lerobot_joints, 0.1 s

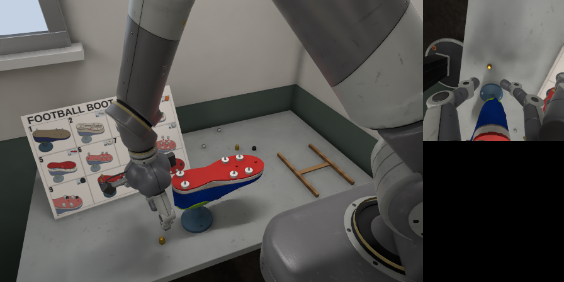R joints -51 34 -11 119 2 34 11, 409 296 105, 0 -3 -100, 98 21 -1, 43, tips 0 -42 176, 30 124 157, 0 25 178, -30 124 157. Torso joints 805. Base. Camera -78 331 656, 76 -28 -59, -36 -93 -2
{"j1.pos": -50.7, "j2.pos": 34.0, "j3.pos": -11.1, "j4.pos": 118.9, "j5.pos": 1.7, "j6.pos": 33.8, "j7.pos": 11.4, "grip.pos": 29, "thumb_x.pos": 0.0, "thumb_y.pos": -42.2, "thumb_z.pos": 176.0, "index_x.pos": 30.3, "index_y.pos": 124.1, "index_z.pos": 157.3, "middle_x.pos": 0.0, "middle_y.pos": 24.5, "middle_z.pos": 178.3, "ring_x.pos": -30.3, "ring_y.pos": 124.3, "ring_z.pos": 157.0, "t1.pos": 805.1, "forward.pos": 0.0, "left.pos": 0.0, "turn_left.pos": 0.0}

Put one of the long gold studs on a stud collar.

{"j1.pos": -49.1, "j2.pos": 36.8, "j3.pos": -8.1, "j4.pos": 119.3, "j5.pos": 3.4, "j6.pos": 28.9, "j7.pos": 9.3, "grip.pos": 20, "thumb_x.pos": 0.0, "thumb_y.pos": -30.2, "thumb_z.pos": 176.0, "index_x.pos": 30.3, "index_y.pos": 123.8, "index_z.pos": 157.4, "middle_x.pos": 0.0, "middle_y.pos": 22.8, "middle_z.pos": 178.4, "ring_x.pos": -30.3, "ring_y.pos": 123.7, "ring_z.pos": 157.7, "t1.pos": 805.1, "forward.pos": 0.1, "left.pos": 0.0, "turn_left.pos": 0.0}
